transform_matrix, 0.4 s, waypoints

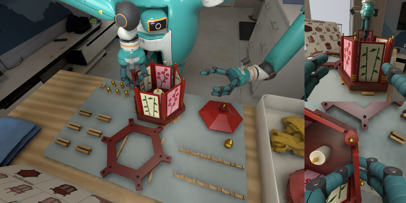R 401 26 952, 3 -5 -100, 49 -87 6, 0, tips 0 -8 145, 12 7 146, -12 8 146. L 302 296 935, 50 -86 0, -86 -50 0, 89, tips 0 54 145, 12 -53 146, -12 -53 147. Base. Camera 796 265 1340, -62 -27 -74, -33 94 -7
right matrix: 0.873 0.486 0.033 0.401 0.488 -0.871 -0.053 0.026 0.003 0.062 -0.998 0.952; gripper: 0.000; thumb: 0.000 -0.008 0.145; index: 0.012 0.007 0.146; middle: -0.012 0.008 0.146
left matrix: 0.000 -0.864 0.503 0.302 0.002 -0.503 -0.864 0.296 1.000 0.001 0.002 0.935; gripper: 0.089; thumb: 0.000 0.054 0.145; index: 0.012 -0.053 0.146; middle: -0.012 -0.053 0.147
base: 0.000 0.000 0.000

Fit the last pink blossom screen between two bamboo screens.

right matrix: 0.873 0.486 0.034 0.402 0.488 -0.872 -0.052 0.027 0.004 0.062 -0.998 0.944; thumb: 0.000 0.016 0.131; index: 0.012 -0.015 0.135; middle: -0.012 -0.011 0.136
left gripper: 0.090
